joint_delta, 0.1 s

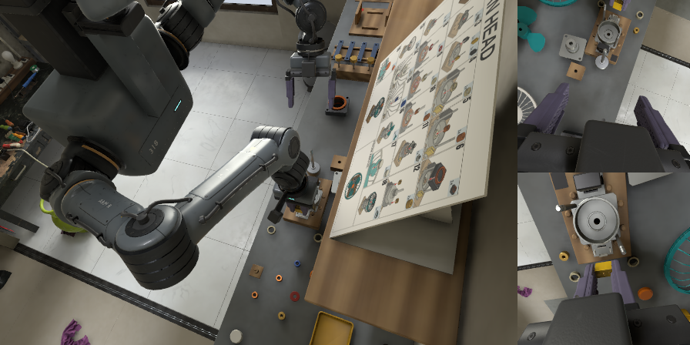R joints 111 16 -114 105 -68 15 86, 447 -56 94, 0 0 -100, 100 1 0, 23. L joints 119 66 -105 127 -62 25 80, 413 190 218, 9 -49 -87, -98 -18 0, 94. Torso joints 455. Base. Camera 631 -364 907, -34 40 -85, 91 35 -20

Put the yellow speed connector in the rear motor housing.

R476490493491511477508477 L500500500500501500500500 B500500500
